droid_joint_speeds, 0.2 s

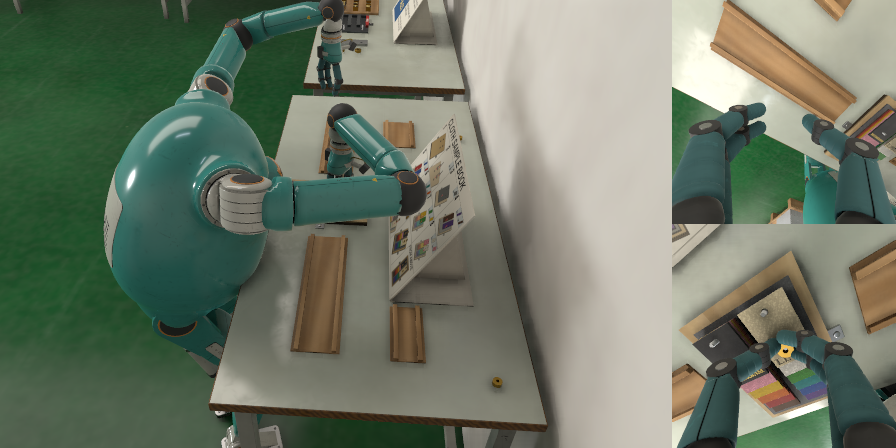R joints 102 34 -68 114 88 -95 -118, 355 21 908, -1 0 -100, -77 -64 1, 2, tips 0 -12 144, 12 1 141, -12 14 146. L joints 80 89 -35 102 -79 109 -46, 450 381 1042, -1 0 -100, 13 -99 0, 40, tips 0 29 145, 12 -28 146, -12 -28 146. Torso joints 430. Base. Camera -58 -1113 1813, 26 72 -64, 94 -33 1

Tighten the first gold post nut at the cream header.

[-0.01, 0.01, 0.02, 0.03, -0.01, -0.01, 0.70, 1.00, 0.000, 0.000, 0.000, 0.000, 0.000, 0.000, 0.000, 0.000, 0.000, 0.00, 0.00, 0.00, 0.00, 0.00, 0.00, 0.00, 0.69, 0.000, 0.000, 0.000, 0.000, 0.000, 0.000, 0.000, 0.000, 0.000, 0.000, 0.000, 0.000, 0.00]
